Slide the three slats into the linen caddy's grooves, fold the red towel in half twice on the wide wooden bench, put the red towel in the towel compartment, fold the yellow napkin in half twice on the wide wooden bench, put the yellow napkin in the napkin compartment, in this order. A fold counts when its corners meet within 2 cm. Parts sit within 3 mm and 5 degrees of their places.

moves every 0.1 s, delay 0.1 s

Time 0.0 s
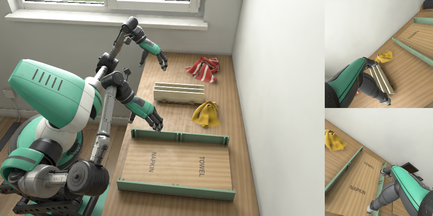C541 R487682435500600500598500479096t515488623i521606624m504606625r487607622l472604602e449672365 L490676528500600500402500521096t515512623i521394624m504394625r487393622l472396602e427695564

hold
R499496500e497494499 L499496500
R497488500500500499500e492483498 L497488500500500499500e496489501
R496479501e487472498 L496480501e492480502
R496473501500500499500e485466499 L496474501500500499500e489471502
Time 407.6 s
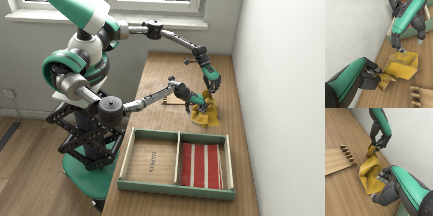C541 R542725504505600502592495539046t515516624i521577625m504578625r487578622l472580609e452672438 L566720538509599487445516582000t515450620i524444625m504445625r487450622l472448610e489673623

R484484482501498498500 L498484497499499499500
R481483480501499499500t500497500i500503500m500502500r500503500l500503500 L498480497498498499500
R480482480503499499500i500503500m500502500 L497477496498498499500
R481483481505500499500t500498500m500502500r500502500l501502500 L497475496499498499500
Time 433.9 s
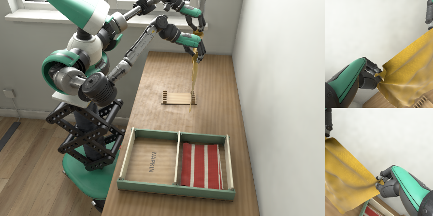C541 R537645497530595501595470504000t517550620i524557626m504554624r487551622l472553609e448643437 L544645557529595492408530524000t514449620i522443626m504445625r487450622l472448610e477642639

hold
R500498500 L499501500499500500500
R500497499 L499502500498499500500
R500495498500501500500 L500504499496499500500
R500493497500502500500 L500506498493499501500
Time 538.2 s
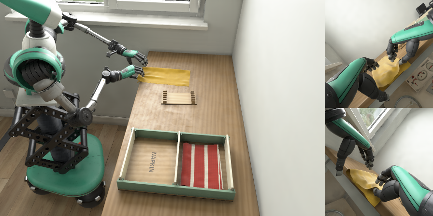C541 R466737598565569532562427530018t515530624i521563625m504564625r487564622l472566609e400728491 L464736621552581475427558535086t515504624i521402625m504403625r487402621l473404606e347681668

R494498503498500504500t500499500i500501500m500501500r500501500l500501500
R495499503498500505500t500493500i500507500m500506500r500506500l500507500
R496501503498500506500t500499500i500501500m500501500r500501500l500501500
R496502503497500506500t500493500i500506500m500506500r500506500l500506500
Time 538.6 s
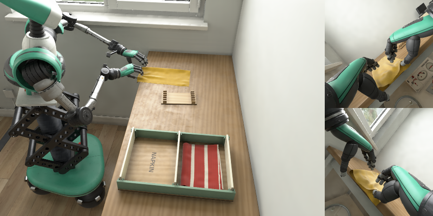C541 R463737599560574529567433532027t515526624i521568625m504568625r487568622l472571609e400728493 L463736621552581475427558535086t515504624i521402625m504403625r487402621l473404606e347681668

R496503502497500506500t500499500i500501500m500501500r500501500l500501500
R497503502498500505500t500493500i500507500m500507500r500507500l500506500
R499503501499500503500t500499500i500501500m500501500r500501500l500501500
R501504500499500502500t500494500i500506500m500506500r500506500l500506500
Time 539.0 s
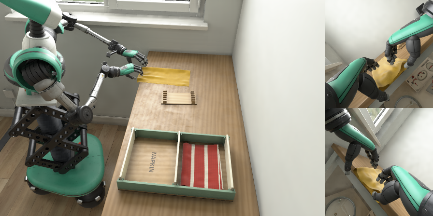C541 R461738600554580527572440535038t515521624i521573625m504574625r487574622l472576609e400728495 L463736621552581475427558535086t515504624i521402625m504403625r487402621l473404606e347681668

R501504501499500502500t500490500i500510500m500510500r500510500l501507500
R500502501499500502500t500484500i500515500m500515500r500514500l501512500
Rt500482500i500517500m500517500r500517500l501513498
R500499500t500484500i500515500m500515500r500515500l500512497
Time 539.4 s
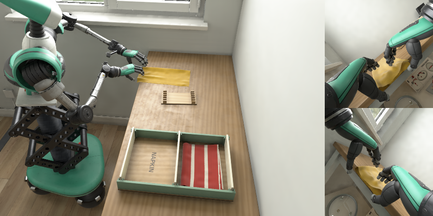C541 R462740600552582525573442536066t515506625i521588625m504588625r487588622l473588609e400728496 L464736621552581475427558535086t515504624i521402625m504403625r487402621l473404606e347681668

Rl500508497
hold
Rl500503499
Rl500501500 L500500500
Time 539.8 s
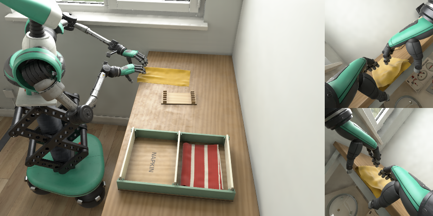C541 R462740600552582526573442536086t515496624i521597625m504597625r487597622l473597606e400728496 L464736621552581475427558535086t515504624i521402625m504403625r487402621l473404606e347681668

R500500499500500499500l500501500 L501502500500500499500
R501501499t500501500i500499500r500499500 L502504500499501498500t500499500r500501500
R502503500501500498500t501506501i500497501m500498500 L503506499499503498500t500494501i500503501m500502500
R503503500502500497500t501500500i501500500m501500500 L504507499499504497500t500499500i500501500m501500500r500502500l499500500
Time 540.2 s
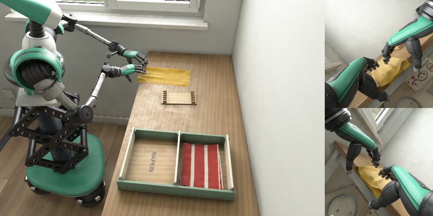C541 R462740600554580526572440535082t515499625i521595626m504596625r487597622l473597606e400728496 L465738621554580473429560537082t515501625i521404626m504404625r487403621l473404606e348683667

R503504499502500497500t500504501i500498500m500498500 L504508498498504497500t500495501i500503500m500502500
R503504498501500497500t500498499i500501499l500499500 L503509498498503497500t500502499i500499499m500501500r500502500
R503504498501500497500t500501500i499500500r500499500 L504508499498503497500t500499500i500499500l500499500
R505503499501500497500t500508501i500497501m500497500r500498500l500499500 L505507499498503497500t500494500i500503500m500502500
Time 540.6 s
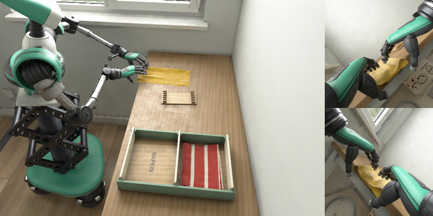C541 R464742600557577528569437534081t515499625i521596625m504595625r487596622l473596606e400728495 L466741620556577468433564538081t515501625i521404625m504405625r487405621l472405607e351686666

R508502498501500497500t500499500i500499500m500499500 L507505499499502498500t500501500i500501500m500501500
R509501498501500498500t500505500i500496500m500499500e506497498 L509503498500501499500t500496500i500504500m500502500
R510500498t500508500i500495500m500498500 L510500499t500503499i500499500m500499500
R510500499t500499499i500499500m500499500r500498500l500499501 L509499499t500501500i500501500m500501500r500502500l500501501
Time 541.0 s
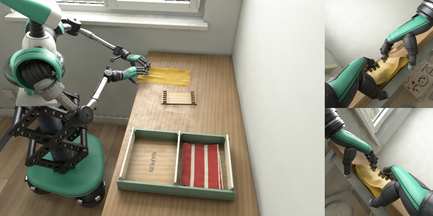C541 R468742599559575529568434533073t515505625i521591626m504594625r487595622l473596606e401727494 L470743619556575466436566539076t515498625i521407626m504406625r487405621l472404607e355688664

R509498499t500501500i500499500m500497500 L508498500t500496500i500503500m500503500
R506496499500500501500t500496499i500502499m500499500r501500500l500493503 L506495500501500501500t500496500m500504500r500504500
R502493498499500503500t500502500i500497500m500495500r500496500l500495502 L503492501501500503500t500497500i500504500m500505500r500506500l500504502
R500490497498500504500t500507500i500493500m500491500r500491500l500494502 L500492501502500504500t500495500i500508500m500508500r500510500l500509501
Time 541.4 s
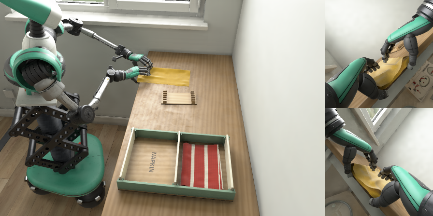C541 R470741599557577528569436533071t515504625i521591625m504591625r488593622l473591609e403727494 L473741619555577467434564540070t515495625i521410625m504410625r487409621l473408608e357686664

R500490498498500504500t500510500i500488500m500488500r500489500l500494501 L499491501503500504500t500490500i500512500m500512500r500512500l500511501
R499492498498500504500t500510500i500489500m500489500r500489500l500492500 L499492502503500504500t500493500i500503500m500501500r500504500l500504500
R499494499498500504500t500508500i500496500m500495500r500495500l500492500 L500494502502500503500t500502500i500501500m500501500r500501500l500501500
R500496499t500502500i500496500m500496500r500495500l500497499 L500496501501500502500t500500499i500503500m500504500r500504500l500504500
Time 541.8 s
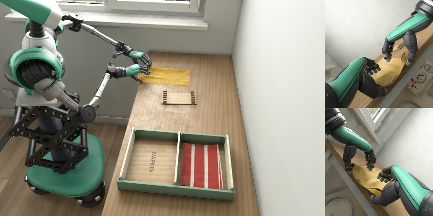C541 R470738598553581526573441535048t515515625i521579626m504578625r488580622l473582609e404726494 L472738620551581470431559542057t515488625i521417626m504416625r487417621l473416609e358680666

Rt500502500r500496500l500497500 Lt500497500m500505500
Rt500504499i500495499m500497499r500492500l500494500 Lt500496500i500505500m500505500r500505500
Rt500513498i500492499m500496499r500492500l500492500 Lt500495500i500503500m500503500
Rt500501500i500501500m500501500r500501500l500501500 Lt500496500i500503500m500502500r500503500l500502500
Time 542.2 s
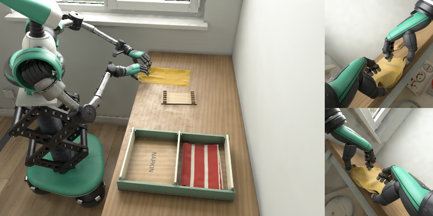C541 R470737598552581526573442536041t516518624i521574625m504575625r488573622l473575609e405726494 L472738620550581470430558542049t515486625i521422626m504422625r487423621l473421609e359679666

Rt499499500i500503501m500501501l500504500 Lt501481497i500510499m500505499r500505500l500505500
Rt499497500 Lt500498500i500501500m500501500r501500500l499500500
R500500500i500501500 L501500499i500498500r500498500l500498500
Lt499504500
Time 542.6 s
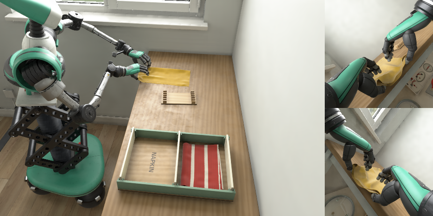C541 R470737598552581525573442536044t515517624i521576626m504576626r487577622l473579609e405726494 L472738620550581470430558542041t515481624i521426625m504425625r488424621l472422609e359679666

hold
hold
R499501499500500501500t500502500i500498500m500498500r500498500l500499500 L499500501t500499500i500502500m500502500r500502500l500502500
R498501498t500505500r500493500l500493500 L498500502501500501500t500496500m500501500r500507500l500506500
R498501498499500501500t501518497i500491499m500495499 L498501502t501483498i500509499m500505499l500506500
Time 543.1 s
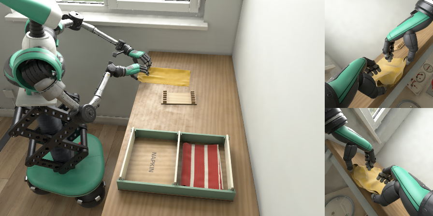C541 R469738597552582526574442535041t515519624i521575625m504575626r488575622l472577609e404726494 L472738621549582470430557542042t515482624i521425625m504425625r487425621l473423609e359679666

R498501498t500504500i500496500m500495500r500496500l500497500 L498500501t502475494i500513497m500507498r500505500l500505500
R498500498t500498500i500495500m500495500r500494500l500495500 L498501501t502473493i500514497m500508498r500503500l500504500
R498500498500500501500i500495500m500493500r500494500 L499500500500500501500t501481495i500508498m500506499r500504500l500505500
R498501498i500496500r500494500l500495500 L498502501i500504500m500505500r500505500l500506500
